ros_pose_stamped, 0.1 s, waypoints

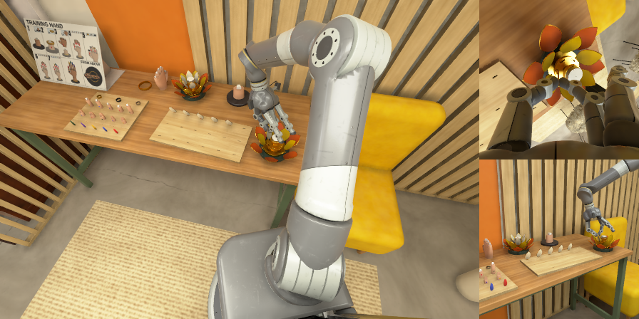R 584 -76 113, -29 -21 -93, -80 -49 35, 0, tips 0 -12 175, 30 102 174, 0 8 178, -30 94 177. Base. Head -10 56. Camera 10 144 771, 55 -10 -83, -17 -98 0
pose: {position: {x: 0.5839, y: -0.0758, z: 0.1133}, orientation: {x: 0.859, y: -0.479, z: -0.077, w: 0.164}}
gripper: {position: 0.0000}
thumb: {thumb_x: 0.0000, thumb_y: -0.0119, thumb_z: 0.1753}
index: {index_x: 0.0303, index_y: 0.1018, index_z: 0.1741}
middle: {middle_x: 0.0000, middle_y: 0.0080, middle_z: 0.1777}
ring: {ring_x: -0.0303, ring_y: 0.0945, ring_z: 0.1766}
base: {forward: 0.0000, left: 0.0000, turn_left: 0.000}
head: {pan: -0.175, tilt: 0.976}

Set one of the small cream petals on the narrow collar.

pose: {position: {x: 0.5848, y: -0.0759, z: 0.1078}, orientation: {x: 0.860, y: -0.477, z: -0.078, w: 0.164}}
thumb: {thumb_x: 0.0000, thumb_y: -0.0044, thumb_z: 0.1720}
index: {index_x: 0.0303, index_y: 0.1083, index_z: 0.1696}
middle: {middle_x: 0.0000, middle_y: -0.0051, middle_z: 0.1715}
ring: {ring_x: -0.0303, ring_y: 0.0954, ring_z: 0.1763}
base: {forward: 0.0000, left: 0.0000, turn_left: 0.001}
head: {pan: -0.177, tilt: 0.976}
